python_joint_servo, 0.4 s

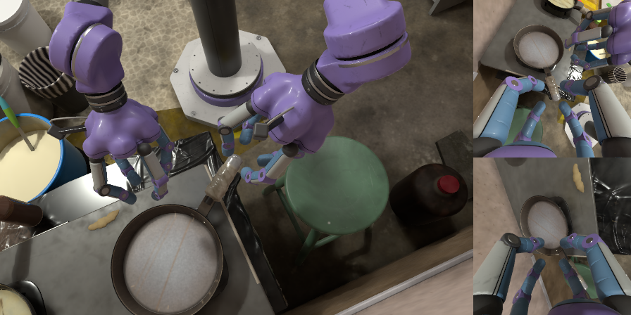R joints 11 -8 91 147 82 26, 684 -212 786, 54 -3 -84, -54 76 -37, 50, tips 0 -35 179, 35 0 178, 0 35 179, -35 0 179. L joints 32 -11 67 62 -108 119, 688 -7 848, 11 -61 -79, -26 -78 57, 50, tips 0 35 179, 34 0 179, 0 -35 179, -35 0 178. Camera 889 -21 1411, -33 -1 -94, 20 98 -8
right.servo_j([0.195, -0.135, 1.584, 2.567, 1.432, 0.458])
right.gripper.move(0.050)
right.move_thumb(0.000, -0.035, 0.179)
right.move_index(0.035, 0.000, 0.178)
right.move_middle(0.000, 0.035, 0.179)
right.move_ring(-0.035, 0.000, 0.179)
left.servo_j([0.557, -0.187, 1.177, 1.078, -1.879, 2.070])
left.gripper.move(0.050)
left.move_thumb(0.000, 0.035, 0.179)
left.move_index(0.034, 0.000, 0.179)
left.move_middle(0.000, -0.035, 0.179)
left.move_ring(-0.035, 0.000, 0.178)

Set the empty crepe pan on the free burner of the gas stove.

finish()
